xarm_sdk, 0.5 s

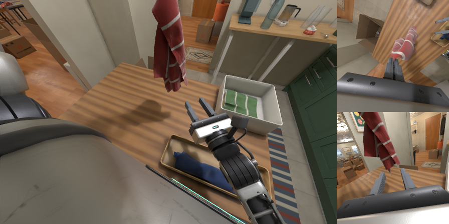R 356 72 1053, 67 74 0, 74 -67 0, 42. L 421 233 1327, 26 22 -94, -87 -37 -33, 2. Base. Head 29 54. Camera 104 35 1339, 51 28 -81, 48 -88 0
right.set_servo_cartesian([356.0, 72.3, 1053.1, -135.6, -89.8, 3.7])
right.set_gripper_position(326)
left.set_servo_cartesian([420.6, 232.7, 1327.0, -160.6, 5.6, -64.9])
left.set_gripper_position(16)
base.move(0.0, 0.0, 0.0)
head.move(28.6, 54.3)

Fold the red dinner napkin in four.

right.set_servo_cartesian([355.8, 79.0, 1064.0, -174.8, -89.9, 41.4])
left.set_servo_cartesian([421.6, 231.6, 1327.9, -160.6, 5.6, -46.5])
left.set_gripper_position(28)
base.move(0.0, 0.1, 0.0)
